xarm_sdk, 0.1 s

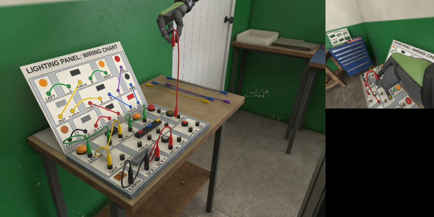R 415 -321 1151, -11 68 -73, 99 12 -4, 0, tips 15 37 124, 16 59 125, 7 45 63, -10 43 55. Camera 512 490 1332, -7 -88 -47, -100 8 1
arm.set_servo_cartesian([414.5, -321.3, 1151.0, -176.8, -43.1, 94.7])
arm.set_gripper_position(1)
arm.move_thumb(15.0, 36.8, 124.2)
arm.move_index(15.7, 58.9, 125.5)
arm.move_middle(6.9, 45.0, 62.8)
arm.move_ring(-9.9, 43.1, 55.1)

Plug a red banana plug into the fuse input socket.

arm.set_servo_cartesian([414.6, -321.3, 1151.2, -176.8, -43.1, 94.7])
arm.set_gripper_position(0)
arm.move_thumb(16.9, 50.6, 120.1)
arm.move_index(17.6, 45.5, 120.8)
arm.move_middle(6.7, 45.0, 62.6)
arm.move_ring(-9.8, 42.8, 55.5)
